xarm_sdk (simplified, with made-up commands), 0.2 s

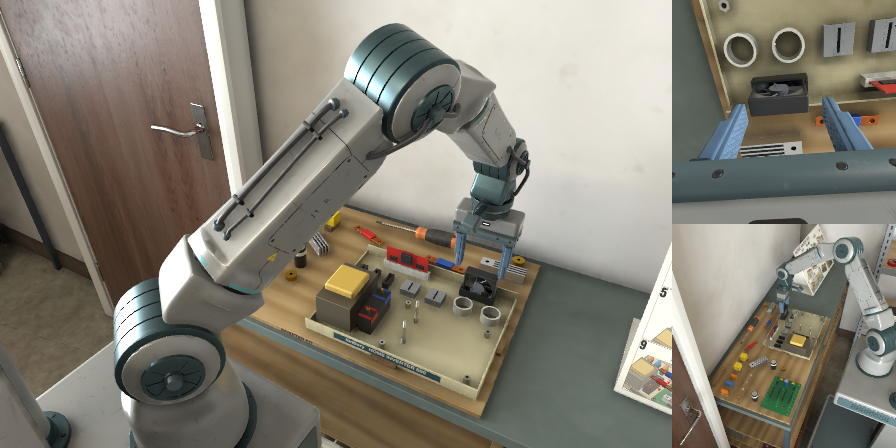R 588 -195 93, 0 -1 -100, -6 100 -1, 70. Base. Camera -158 -390 702, 67 47 -57, 56 -83 -2
arm.set_servo_cartesian([588.0, -195.1, 93.0, -179.7, -0.2, -176.8])
arm.set_gripper_position(540)
base.move(0.0, 0.0, 0.0)

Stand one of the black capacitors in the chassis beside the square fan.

arm.set_servo_cartesian([578.4, -163.3, 120.9, -179.7, -0.1, -177.2])
arm.set_gripper_position(324)
